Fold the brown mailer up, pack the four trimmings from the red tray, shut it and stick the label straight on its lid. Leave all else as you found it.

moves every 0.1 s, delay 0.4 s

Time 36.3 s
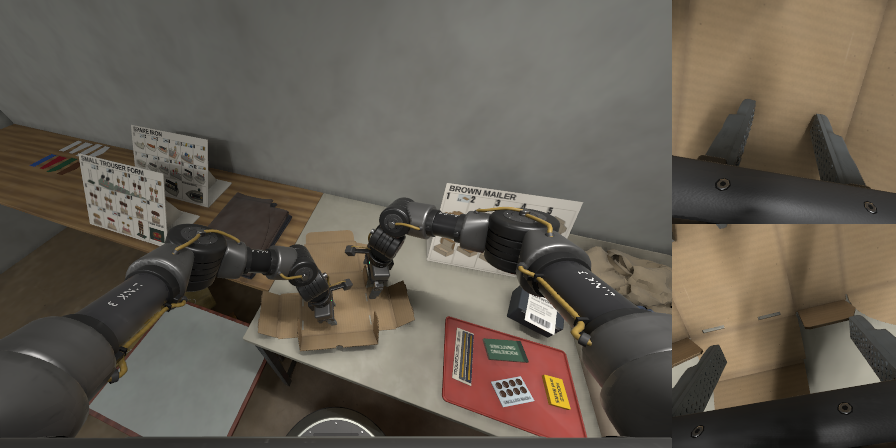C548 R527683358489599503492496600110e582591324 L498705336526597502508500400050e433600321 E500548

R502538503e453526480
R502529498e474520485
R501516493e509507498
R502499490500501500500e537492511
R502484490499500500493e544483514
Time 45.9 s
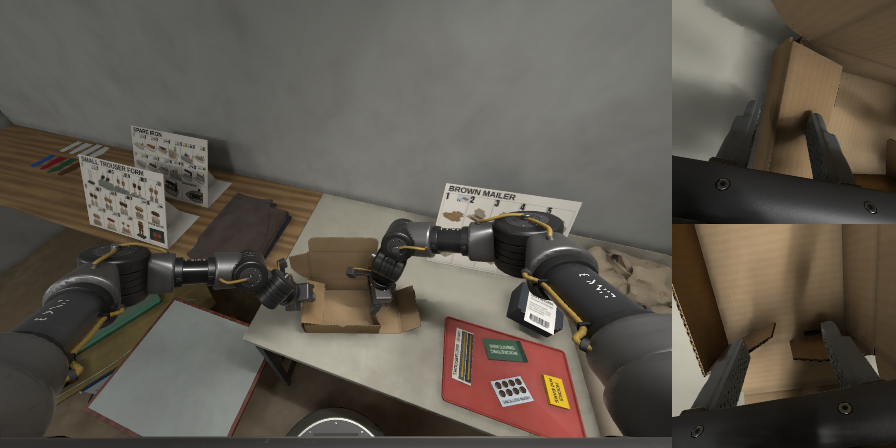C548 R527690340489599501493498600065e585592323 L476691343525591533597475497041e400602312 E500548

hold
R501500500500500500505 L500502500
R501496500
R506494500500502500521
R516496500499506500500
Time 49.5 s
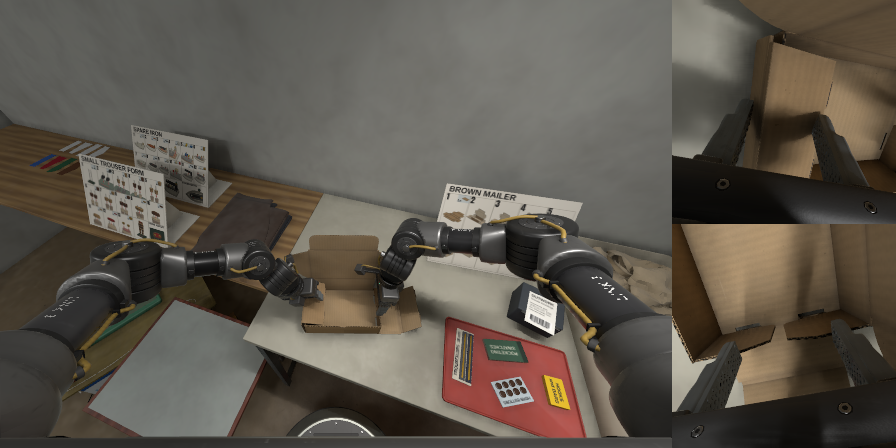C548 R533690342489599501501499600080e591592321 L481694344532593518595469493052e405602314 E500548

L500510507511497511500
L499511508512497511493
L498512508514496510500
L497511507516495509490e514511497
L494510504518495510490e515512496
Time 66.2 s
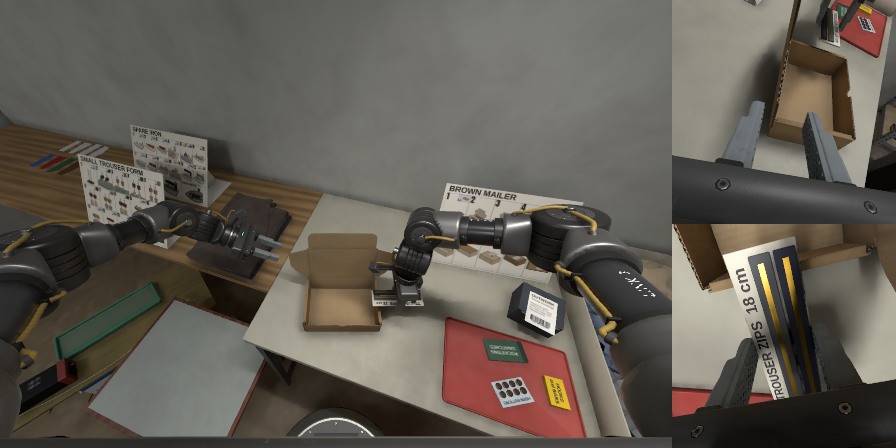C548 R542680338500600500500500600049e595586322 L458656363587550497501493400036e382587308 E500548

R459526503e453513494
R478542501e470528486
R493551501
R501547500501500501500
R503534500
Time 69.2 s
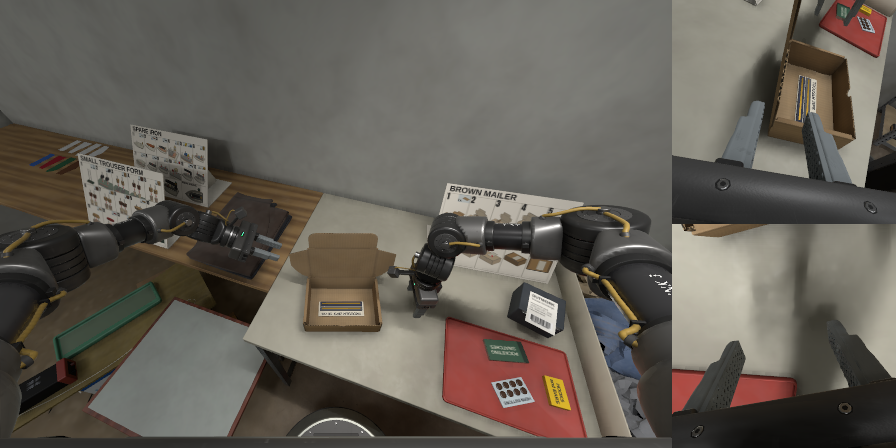C548 R562682334500600500500500600074e609583317 L458656363587550497501493400036e382587308 E500548

R564501471500502500500
R565502470500502500500
R566504470500503500500
R558513473
R545529479
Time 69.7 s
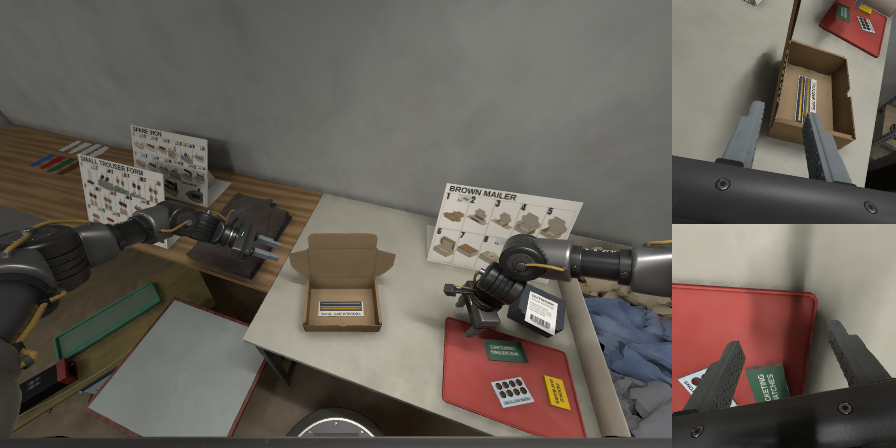C548 R595682321500600501503499600074e636578296 L458656363587550497501493400036e382587309 E500548

R527532487
R513519495
hold
hold
hold
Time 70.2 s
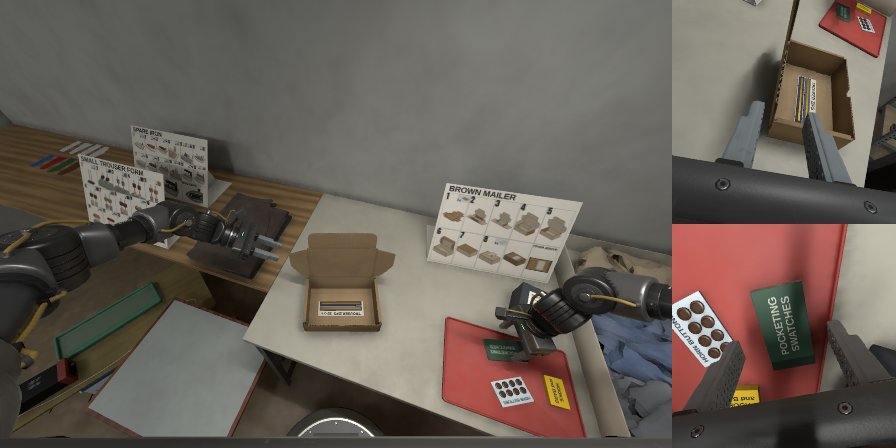C548 R622690308500600500506500600074e650575275 L458656363587550497501493400036e382587309 E500548

R500500499500501500500
hold
R499506500e497502506
R498516500
R498523499
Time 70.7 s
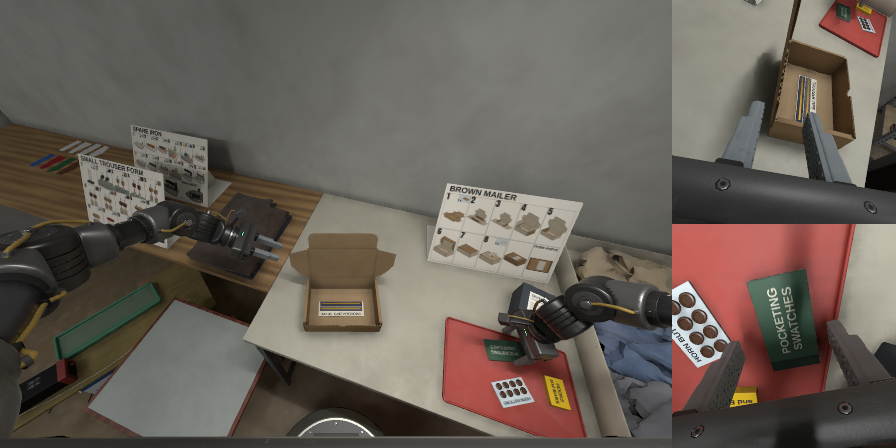C548 R624693307500600501506499600074e650577274 L458656363587550497501493400036e382587309 E500548

R498524498
R500520499
R500515500
R500510500500500500477
R499504502
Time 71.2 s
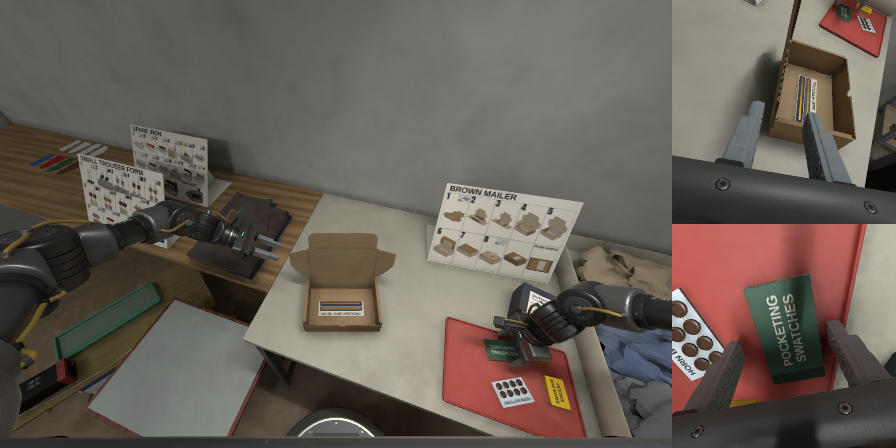C548 R624699307500600500507500600074e648580276 L458656363587550497501493400036e382587308 E500548

R500501502
hold
hold
hold
hold
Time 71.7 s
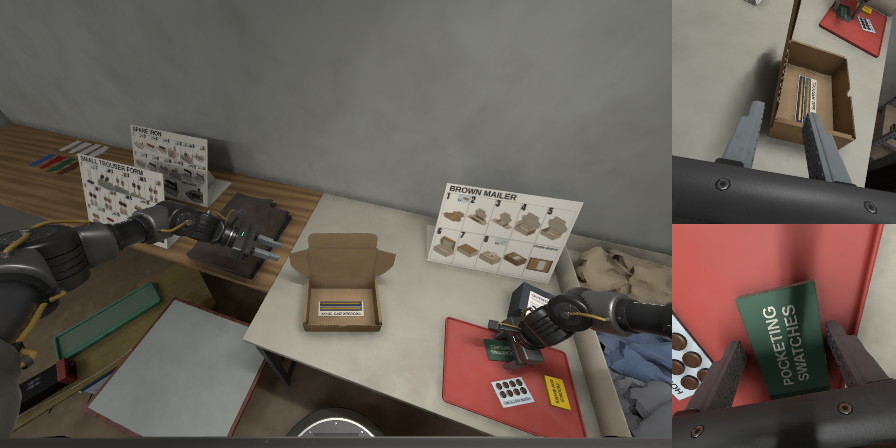C548 R623705307500600500507500600064e645585278 L458656363587550497501493400036e382587308 E500548

R500500500500501500490
R500500499
hold
hold
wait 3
R500477500
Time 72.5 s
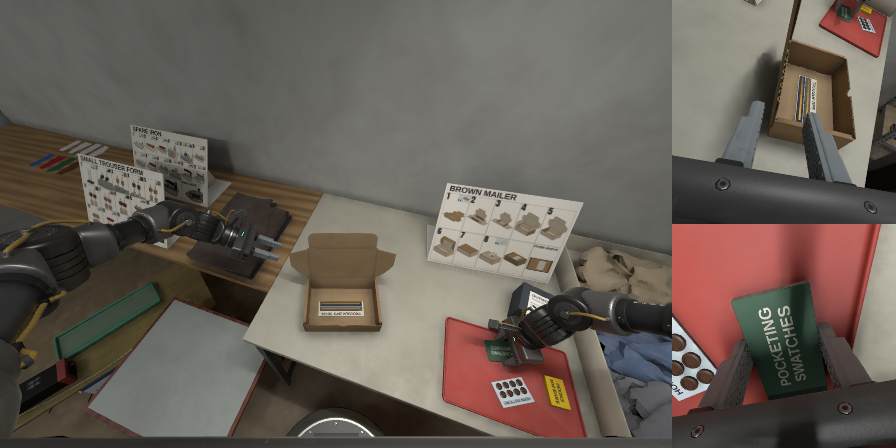C548 R624705307500600500508500600057e645585278 L458656363587550497501493400036e382587309 E500548

R499455500
R492443504
R481447509500499500500
R464462517e494486520
R450476525499498500500
R440489530499497500500
R438496531
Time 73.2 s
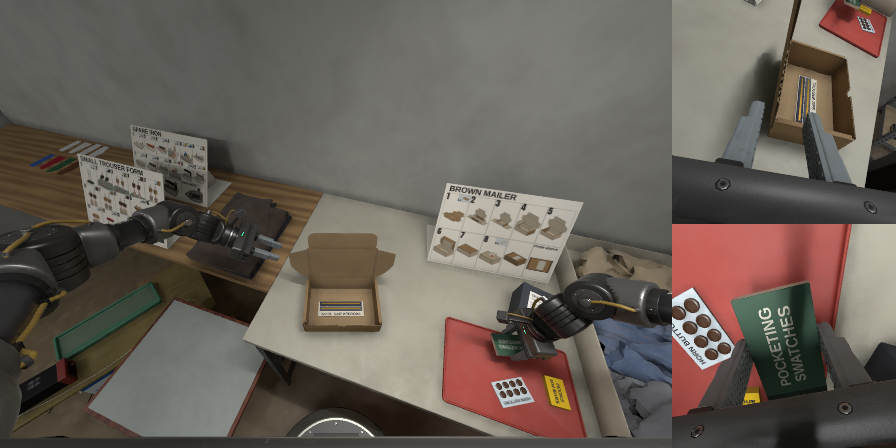C548 R622689308500600501508499600057e650576274 L458656363587550497501493400036e382587309 E500548

R439499529500498500500
R439499528500497500500
R439499528e453508546
R438499528500498500500
R438499526501498500500
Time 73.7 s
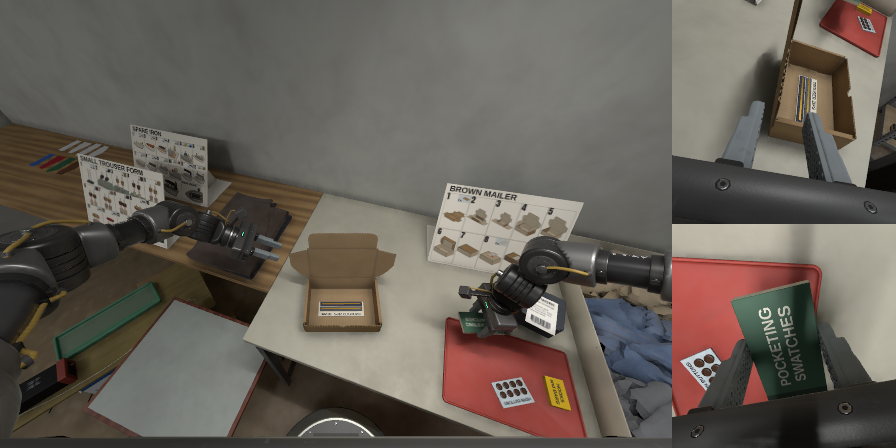C548 R596680320500600500504500600057e641576290 L458657362587550497501493400036e382587308 E500548

R437499521
R437500514
R437500508
R437500505e443505522
R437500504e442504518
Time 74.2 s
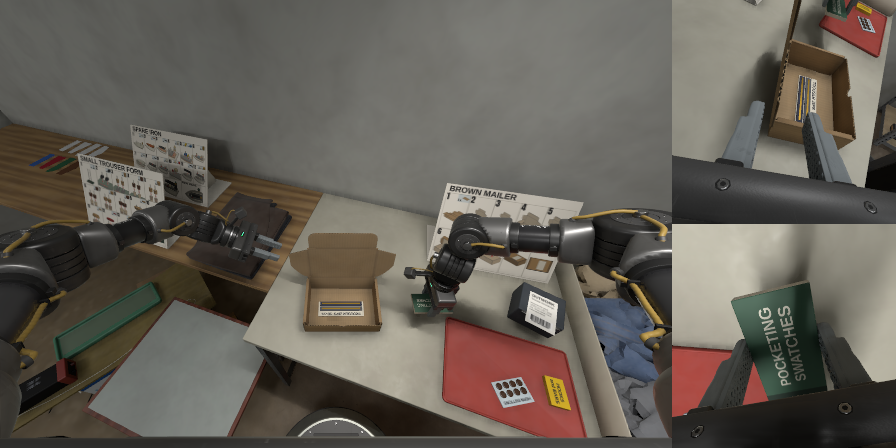C548 R565680334500600500500500600057e617581312 L458656363587550497501493400036e382587308 E500548

R438499504
R437500503
R438500504
R441502504
R453515503
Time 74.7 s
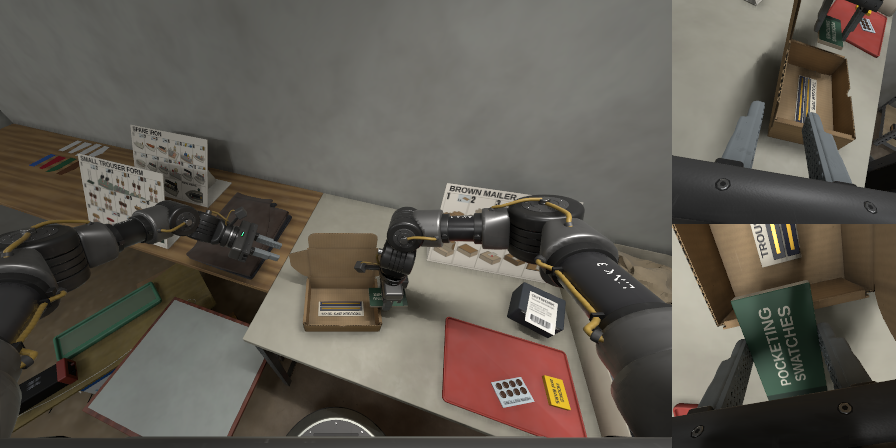C548 R533680338500600500500500600057e589585324 L458656363587550497501493400036e382587308 E500548

R467531501
R484544501
R495546501
R502538500
R503526500
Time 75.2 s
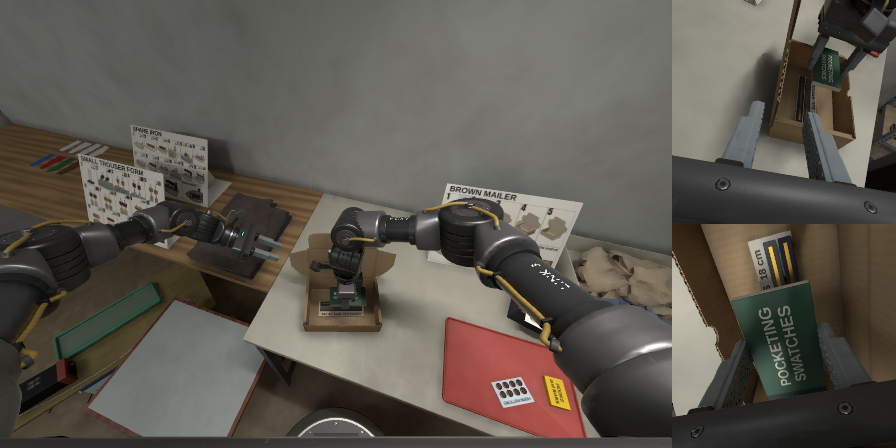C548 R506684340500600500500500600057e561588326 L458657363587550497501493400036e382587309 E500548

R502515500
R501509500500500500515
R500504500500500500514
hold
hold
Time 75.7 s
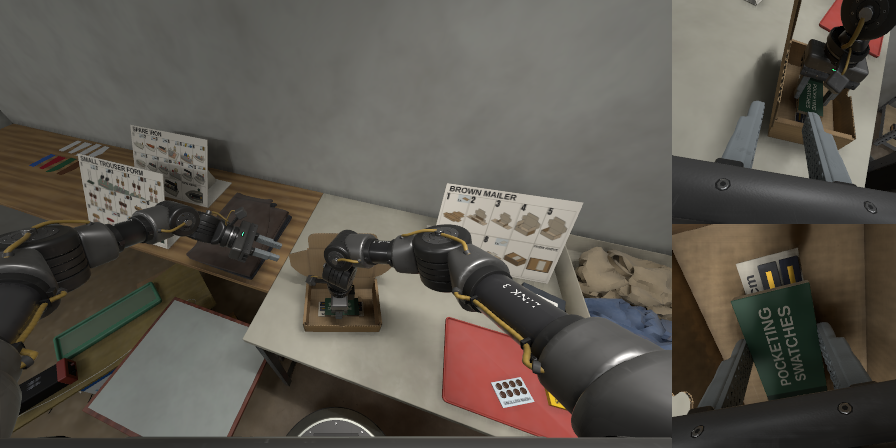C548 R502702340500600500500500600057e550599320 L458657363587550497501493400036e382587308 E500548

R501497500
R504478500e511484511
R508456500500500500509
R516445500
R525450498
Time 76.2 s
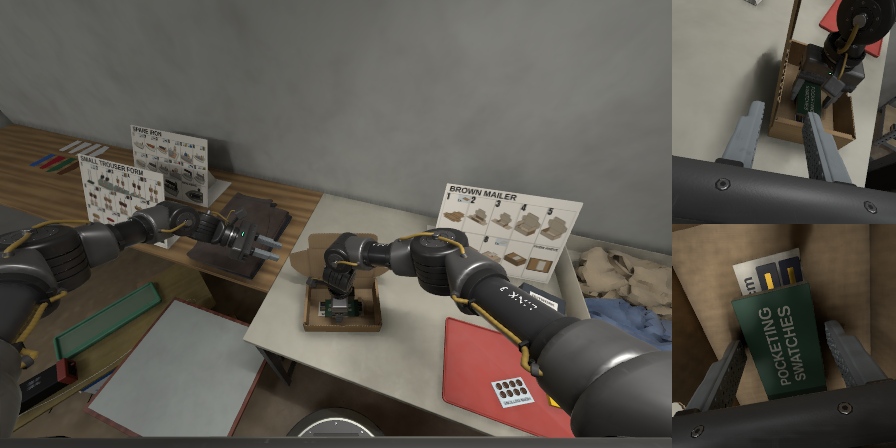C548 R503704340500600500500500600071e549601319 L458657363587550497501493400036e382587308 E500548

R543469497
R559487496
R569498495
R570500495e564493491
R570500495e562491487
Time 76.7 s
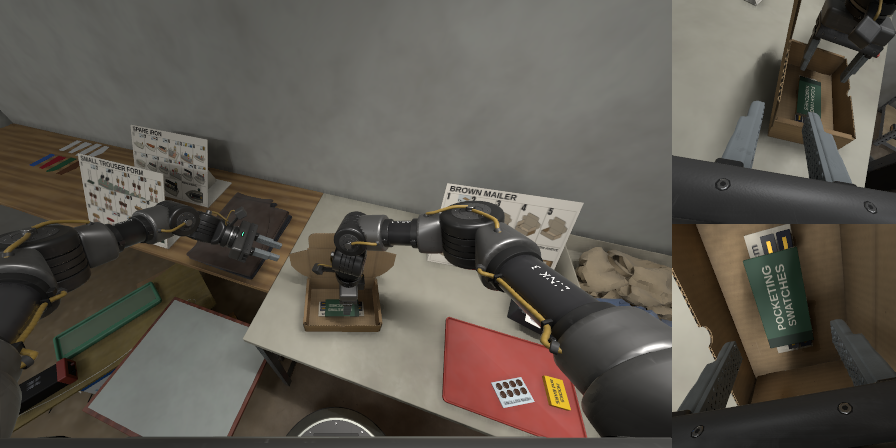C548 R510683339499600501500499600080e562590325 L458656363587550497501493400036e382587309 E500548

R568500493e560491483
R566500486500499500500
R565500478500498499500
R560500468500497500500
R555501460499497500500
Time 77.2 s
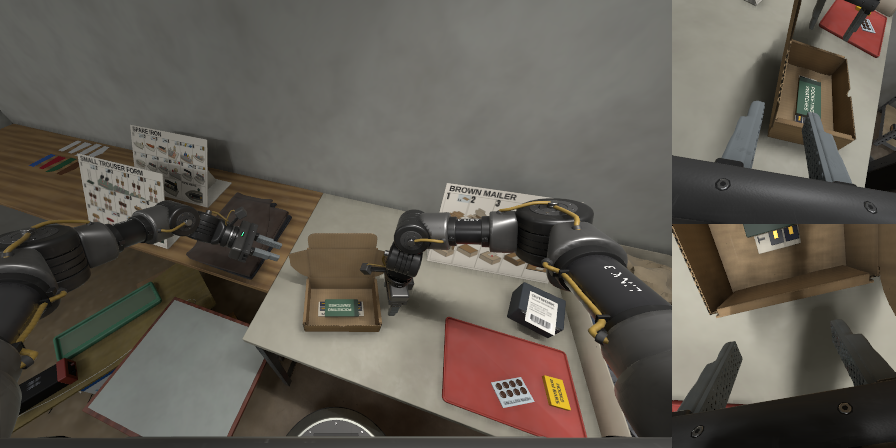C548 R543682337499600501500499600080e593585323 L458656363587550497501493400036e382587308 E500548

R552502455499497500500
R551502453500497500500e547492457
R550501453500496500500
R550501453500496500500
R550501454500496500500
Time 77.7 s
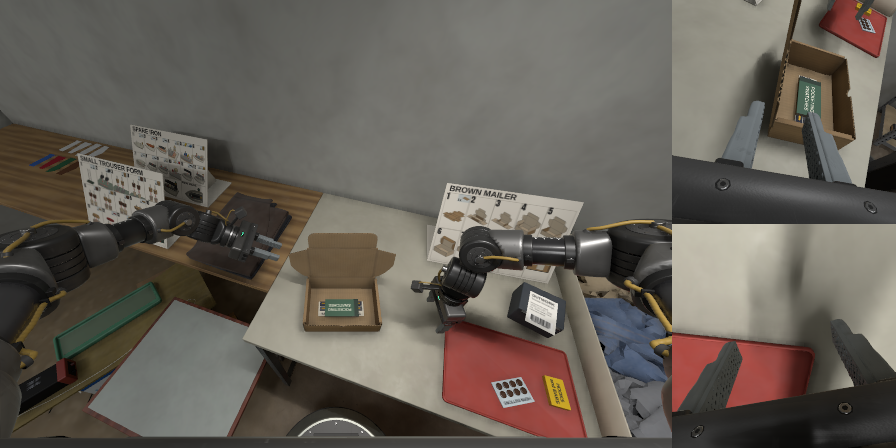C548 R574682323500600500496500600080e622582308 L458656363587550497501493400036e382587308 E500548

R551502453500497500500
R551503453500497500500
R549506454500497500500
R539520463500497500500
R528533474500498500500
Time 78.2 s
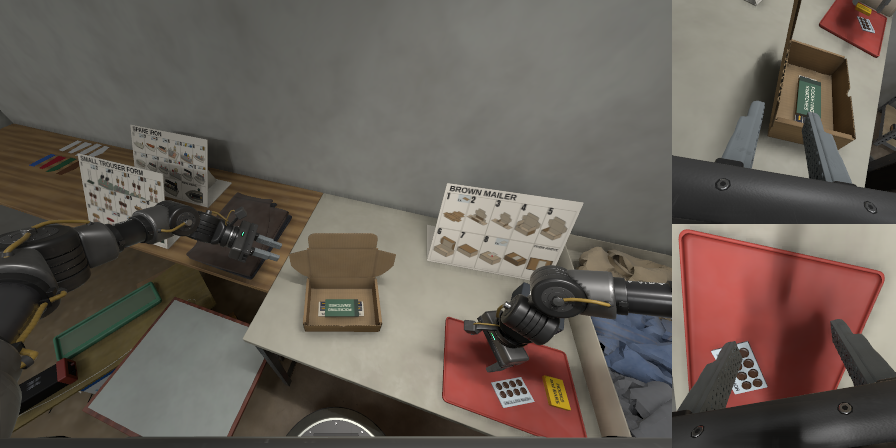C548 R599683300500600501489499599080e645578284 L458656363587550497501493400036e382587308 E500548

R515527487
R505511497
hold
hold
hold
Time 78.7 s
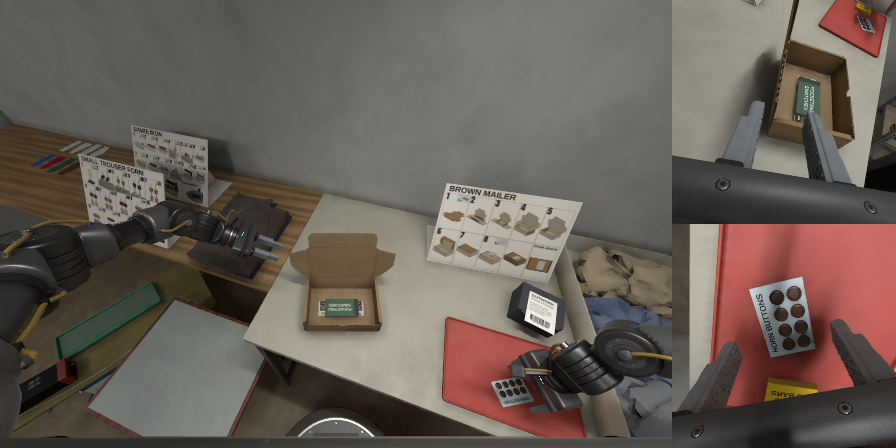C548 R619692282500600500485500599080e655574262 L458656363587550497501493400036e382587309 E500548

hold
R500511500
R500521501e494512511
R500525500e492515514
R500521501
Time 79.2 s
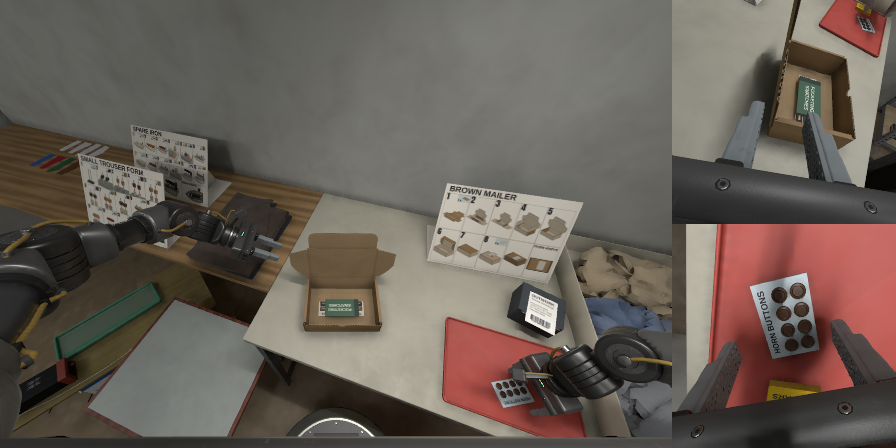C548 R619693281500600500485499599080e655575261 L458656363587550497501493400036e382587309 E500548

R500517500
R500512499
R500507500
hold
hold
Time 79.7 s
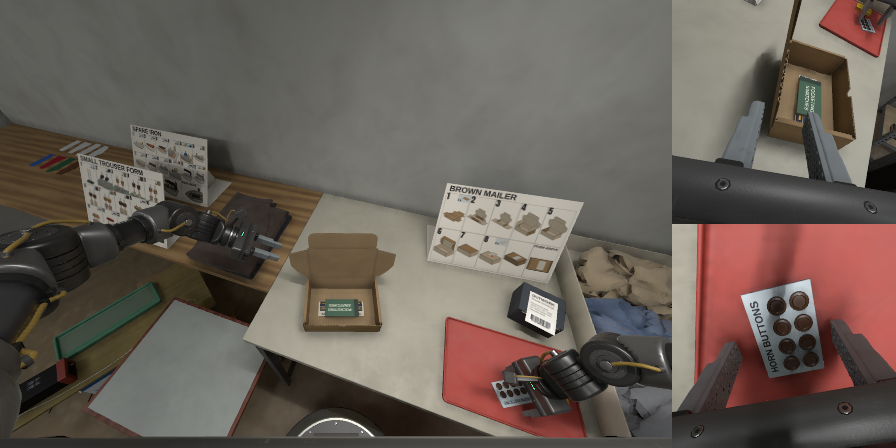C548 R619702281500600500485500599080e652580265 L458656363587550497501493400036e382587308 E500548

R500500500500500500471
hold
hold
hold
hold
hold
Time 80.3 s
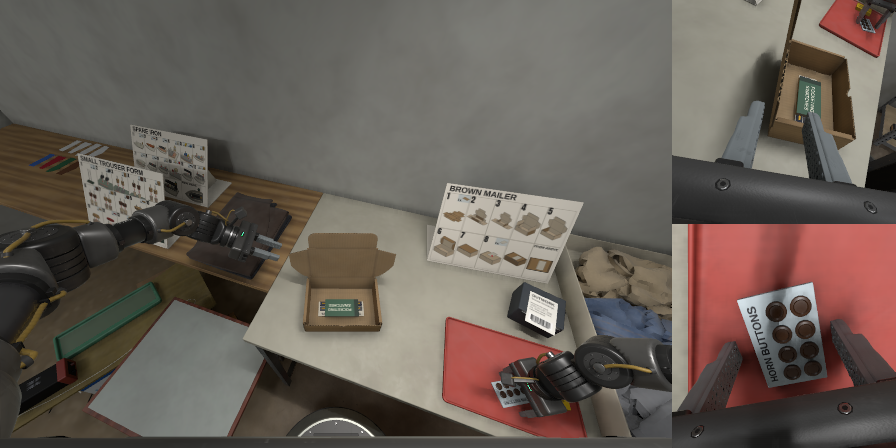C548 R619705281500600500485500599080e651582266 L458656363587550497501493400036e382587308 E500548

hold
hold
R500500499500500500490
hold
hold
R500500500
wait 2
R500476500
R499453502
R493442508500501500500
R483447516
R470463529499502500500
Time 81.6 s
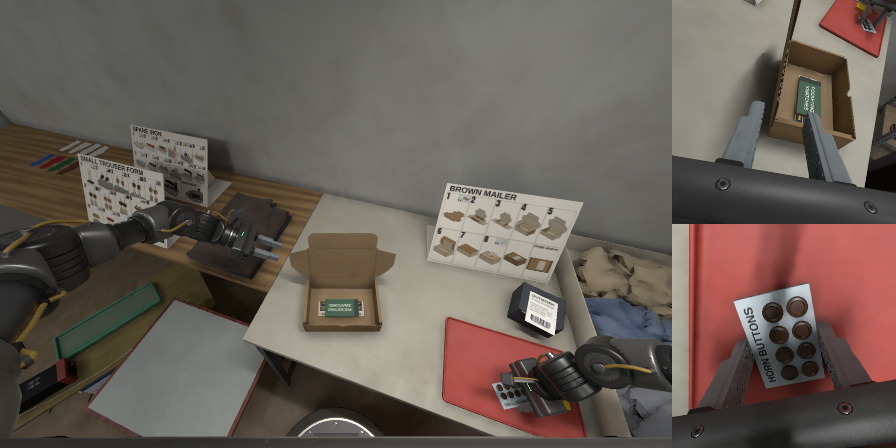C548 R619705281500600500485500599057e651582266 L458656363587550497501493400036e382587309 E500548

R459479542499503500500e483505548
R451492551499504500500
R450497552500504499500
R450499550500504499500
R450498548500503500500
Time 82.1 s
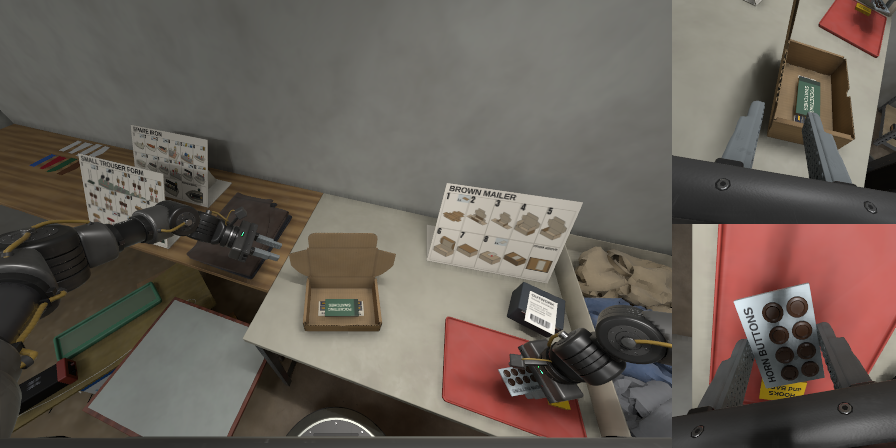C548 R614682288499600501487499599057e655571264 L458656363587550497501493400036e382587309 E500548

R451499548500503500500
R451499548501504500500
R449499547501504500500e450504545
R446499544500504500500
R443500533
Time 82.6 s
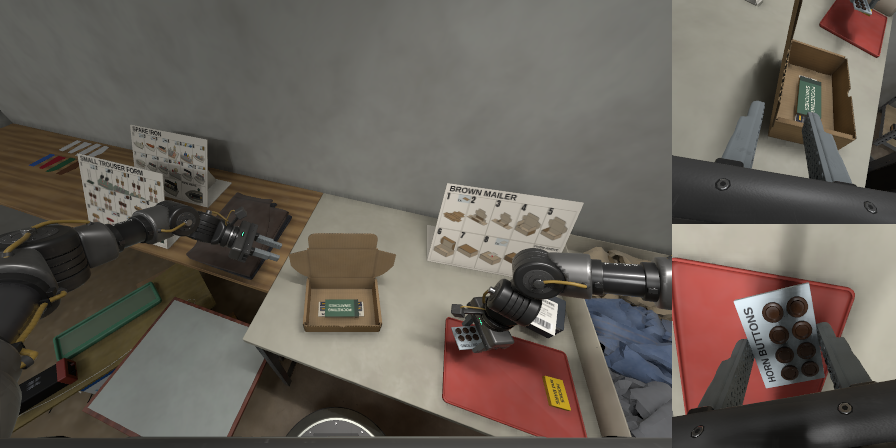C548 R589680312500600500493500600057e638578294 L458656363587550497501493400036e382587308 E500548

R439500522
R436500512501500500500
R436500506
R436500504
R436500504e440503515
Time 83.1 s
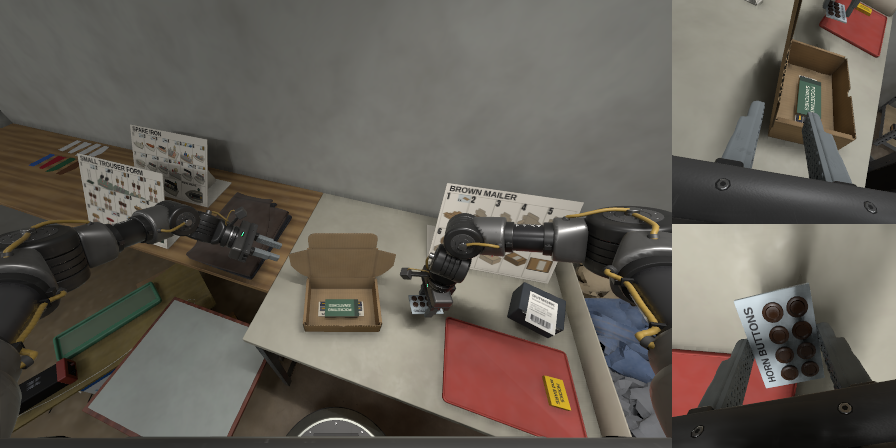C548 R563680334500600500500500600057e613581315 L458656362587550497501493400036e382587308 E500548

R435500505
R436501504
R442510503
R454521502
R473535502
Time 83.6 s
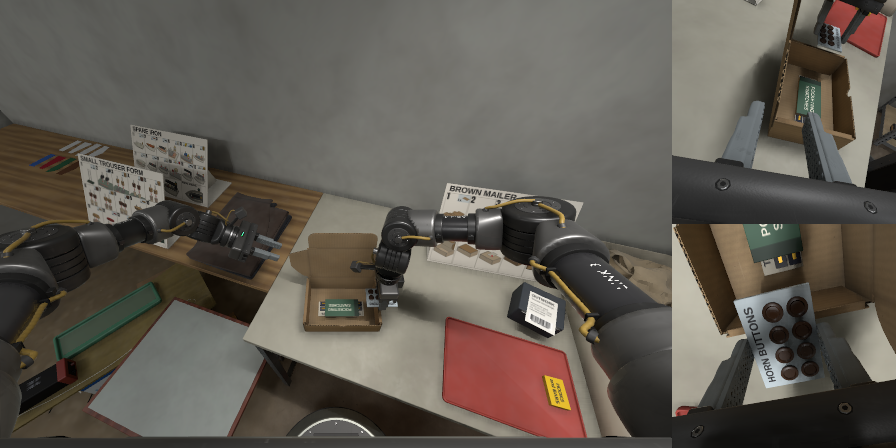C548 R531680338500600500500500600057e584586325 L458656363587550497501493400036e382587308 E500548

R490544501
R501540500
R502527500
R502516500
R501509500500500500514
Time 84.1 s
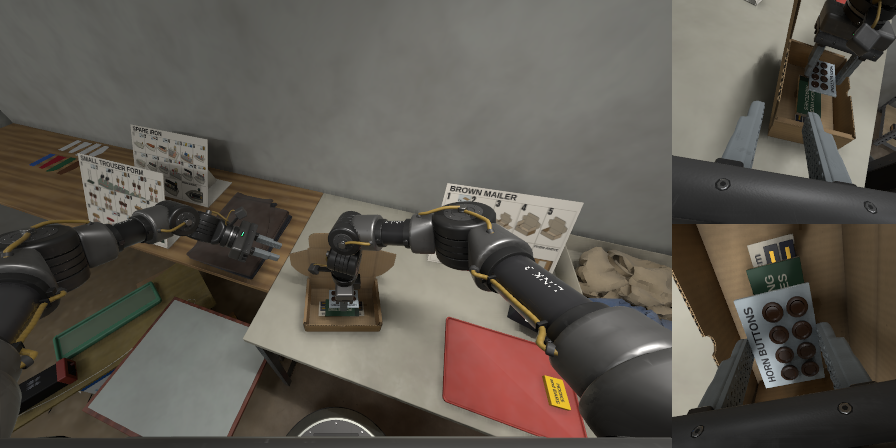C548 R505687340500600500500500600057e557591325 L458656363587550497501493400036e382587309 E500548

hold
hold
hold
R501497500
R502477500
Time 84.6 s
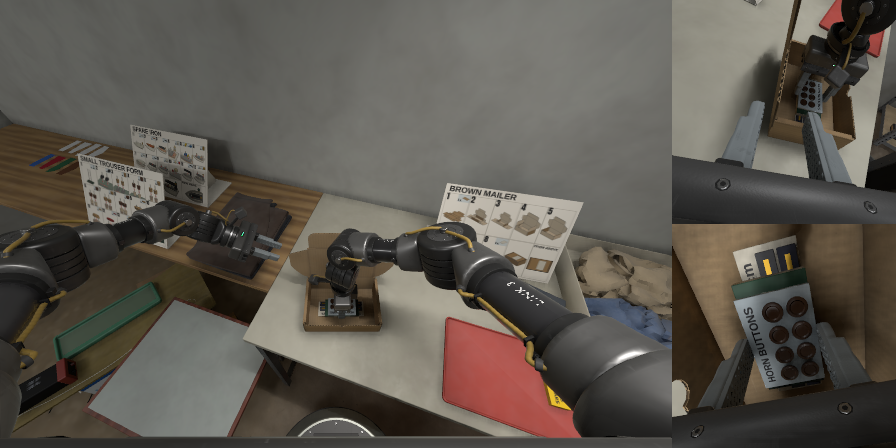C548 R505701340500600500500500600057e552599320 L458656363587550497501493400036e382587309 E500548

R504457500500500500491e519473515
R516451500
R532460497500500500500
R550476496
R563491496
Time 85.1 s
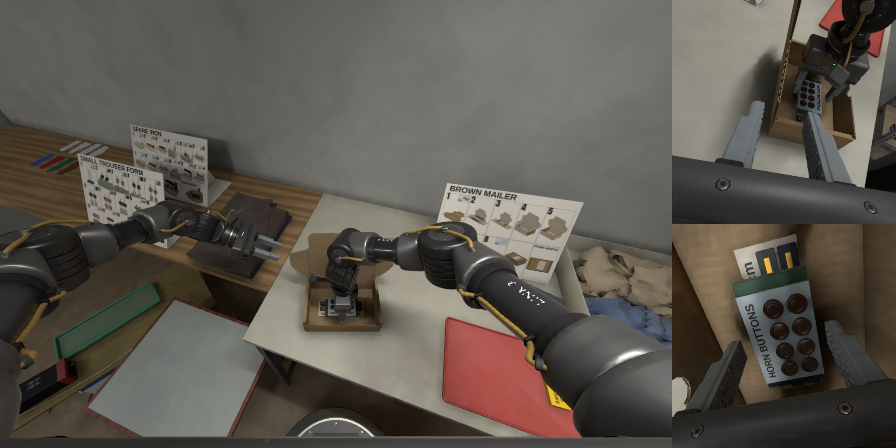C548 R505698340500600500500500600071e554597321 L458656363587550497501493400036e382587308 E500548

R570499495
R570500495e564492489
R568500493e561490485
R567500492500501500500
R565500486500508500500
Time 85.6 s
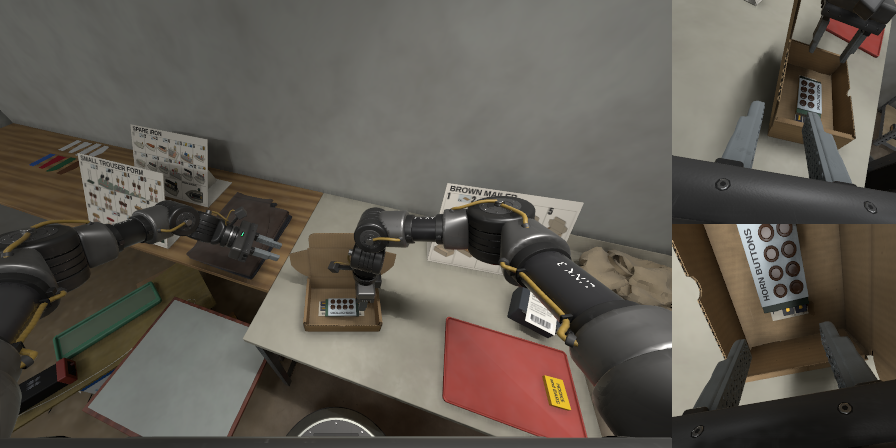C548 R523681339500600501500499600062e576587326 L458656363587550497501493400036e382587309 E500548

R564500481500516500500
R561501474499525500500
R558501468499530500500e551495463
R556501465500533500500
R555500465500534500500
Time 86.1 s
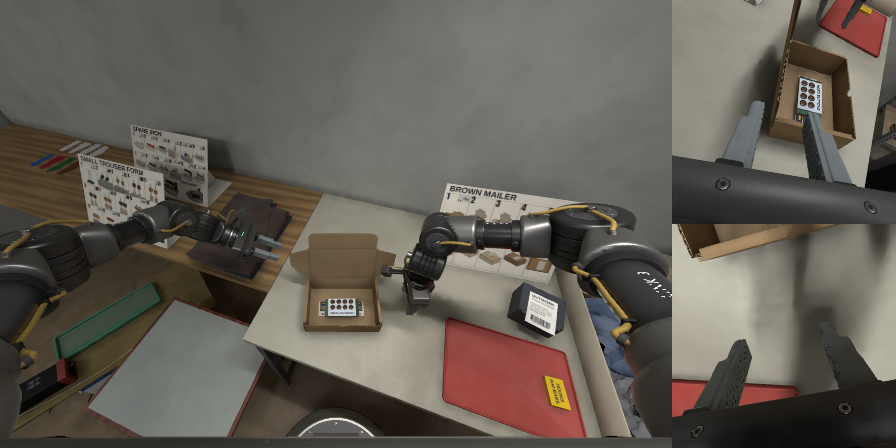C548 R557682335500600501503499600062e608584317 L458656363587550497501493400036e382587308 E500548

R556501465500534500500
R556501466500533500500
R557501465500533500500
R555501465500532500500
R555501465499533500500
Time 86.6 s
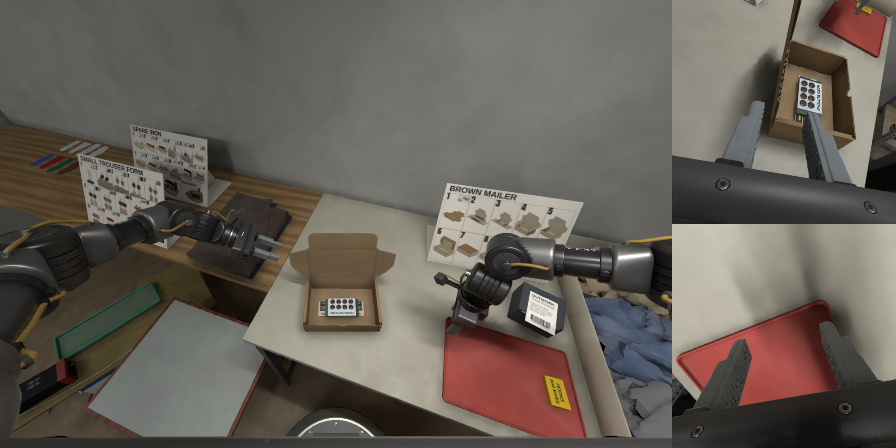C548 R586682320500600501552500586062e634581297 L458656363587550497501493400036e382587308 E500548

R554500466500533500500
R555500466500533500500
R556501465500533500500
R553503467500533500500
R548507470500531500500
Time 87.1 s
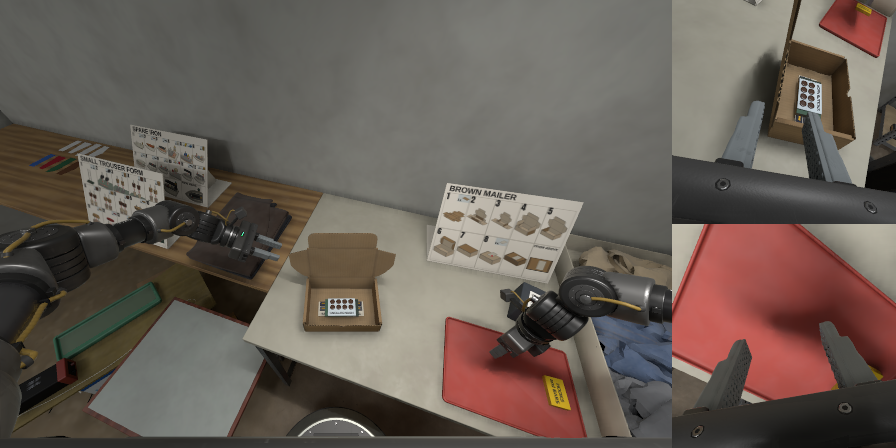C548 R614682302500600500590500543062e651575271 L458656363587550497501493400036e382587309 E500548

R537521477500523500500
R526532484500513500500
R513526492500505500500
R505510498
hold
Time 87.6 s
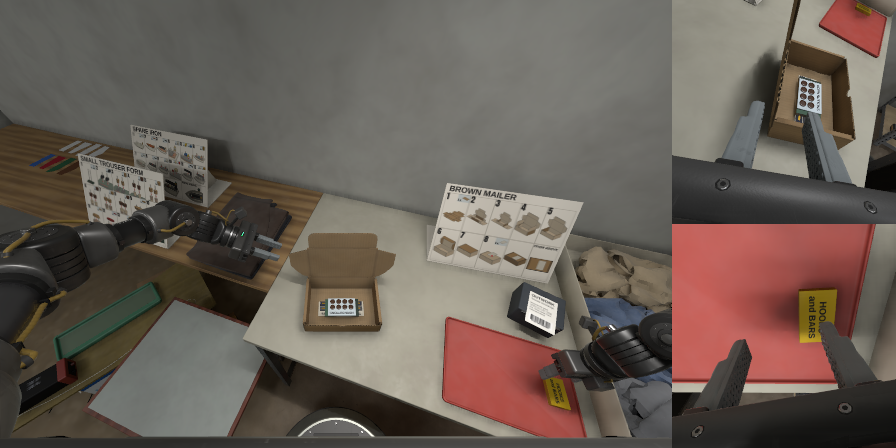C548 R641684286500600500599500487062e658566251 L458656363587550497501493400036e382587309 E500548

hold
hold
hold
R499511500500501500500e498505507
R499521500e495513515
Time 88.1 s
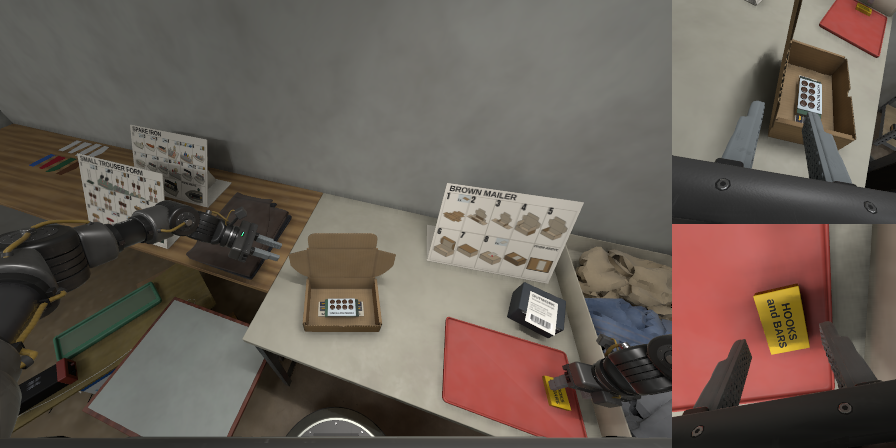C548 R648693281500600500597500475062e658570251 L458656363587550497501493400036e382587308 E500548

R498525501
R499522501
R499517500
R500512499500500500476
R501507499
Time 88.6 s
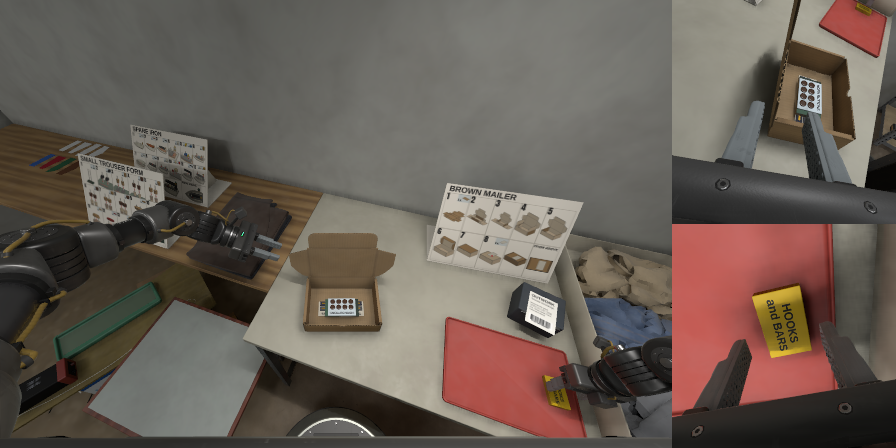C548 R648697281500600500597500474062e657572254 L458656363587550497501493400036e382587309 E500548

R502503499
hold
R501499500
hold
hold
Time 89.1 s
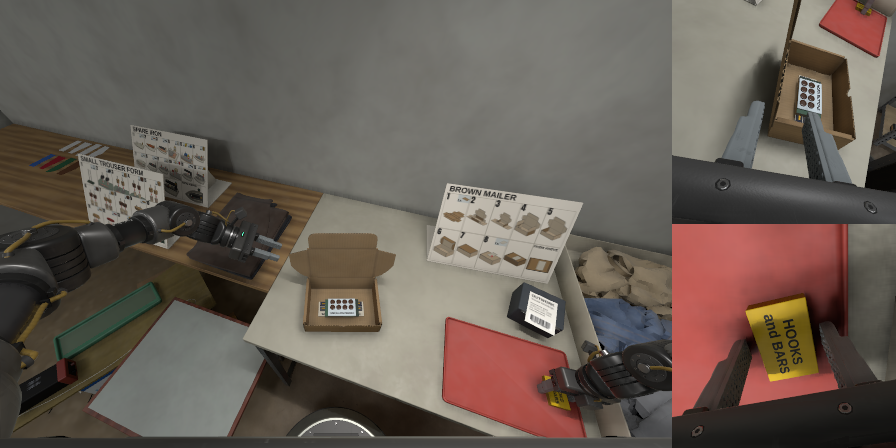C548 R648705281500600500597500474060e655578258 L458657363587550497501493400036e382587309 E500548

R500476500500500500490
R499453501
R492442505500497500500
R482448511500493500500
R470463519500483500500
R460478526500472500500
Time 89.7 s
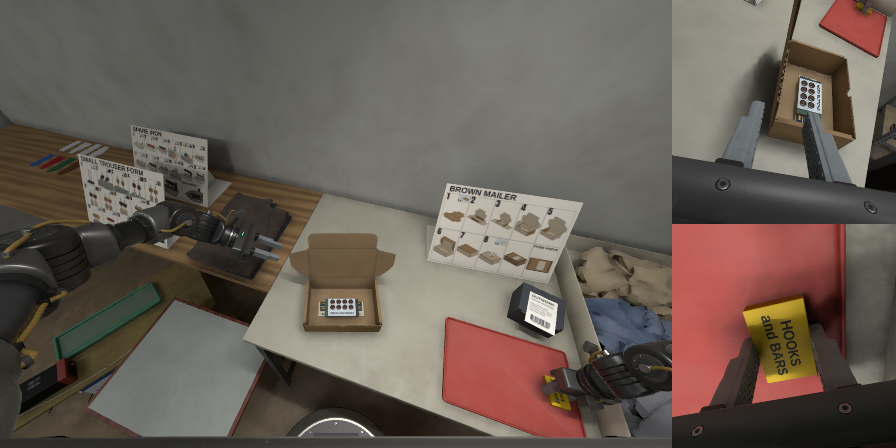C548 R648702281500600500597500474044e656576256 L458657363587550497501493400036e382587308 E500548

R452491533499466500500
R448497536499465500500
R444500537500465500500e485520548
R445499536500466500500e481517551
R445499536500466500500e476516554
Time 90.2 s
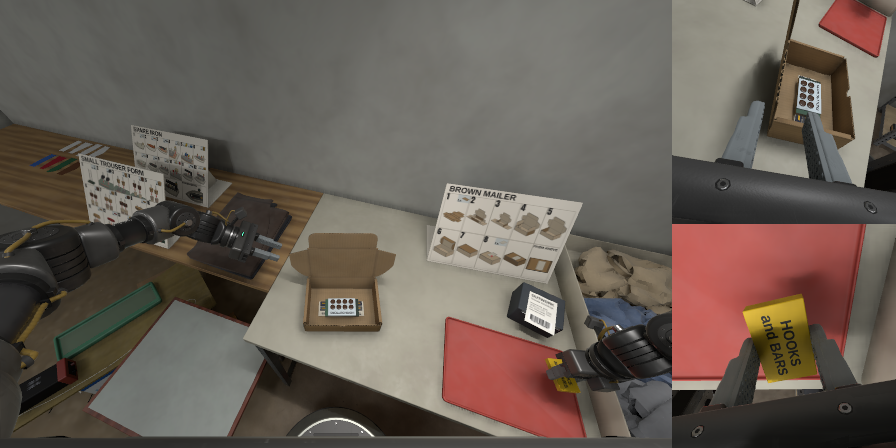C548 R638681288501600501600500496044e659566252 L458656363587550497501493400036e382587309 E500548

R445499535500466500500
R446500535500466500500
R446499536500466500500
R445500536500466500500
R445499536500466500500
